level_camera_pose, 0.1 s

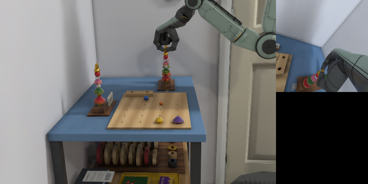R 112 225 1359, -5 100 5, -75 -7 65, 0, tips 22 41 128, 24 68 131, 8 52 82, -13 49 73. Base. Camera 1155, -1 29 96, 100 4 0
R528556590495600505425493565000t500500500i500500500m500500500r500500500 B500500500

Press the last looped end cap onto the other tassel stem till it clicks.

R528557590495600505425493565001t500502499i500498499
